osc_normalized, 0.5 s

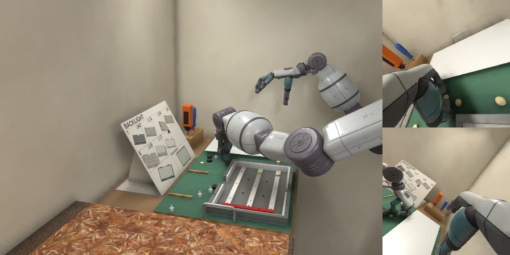R 585 -482 275, 38 3 -93, 92 8 38, 119, tips 21 -14 152, 30 130 154, 6 130 155. L 757 -254 16, 0 0 -100, -38 92 0, 8, tips 24 -38 133, 26 -78 135, 9 -54 93. Base. Camera 444 1195 599, 30 -91 -28, -95 -31 -1

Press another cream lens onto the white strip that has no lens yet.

[0.000, 0.000, 0.000, 0.000, 0.000, 0.000, -1.00, 0.000, 0.000, 0.000, 0.000, 0.000, 0.000, 0.000, 0.000, 0.000, 0.001, 0.004, -0.011, 0.000, 0.000, 0.000, 0.95, -0.001, -0.027, 0.000, 0.000, 0.025, 0.000, 0.000, 0.000, 0.000, 0.000, 0.000, 0.000]
